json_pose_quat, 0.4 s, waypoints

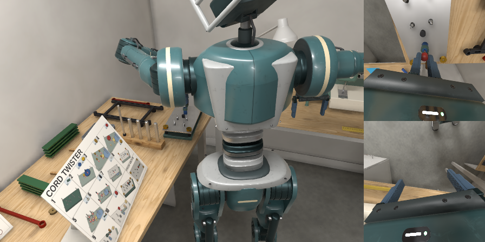R 273 -332 166, 0 0 -100, 0 100 0, 110. L 534 181 124, 11 -9 -99, 64 77 0, 17. Base. Camera -781 176 869, 84 2 -55, -3 -100 -7
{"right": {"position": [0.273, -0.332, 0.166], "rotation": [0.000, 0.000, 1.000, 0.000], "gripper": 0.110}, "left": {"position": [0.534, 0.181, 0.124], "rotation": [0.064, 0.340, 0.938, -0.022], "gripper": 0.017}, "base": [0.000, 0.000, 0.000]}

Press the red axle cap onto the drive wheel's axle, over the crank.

{"left": {"position": [0.534, 0.181, 0.120], "rotation": [0.065, 0.347, 0.935, -0.023], "gripper": 0.010}}
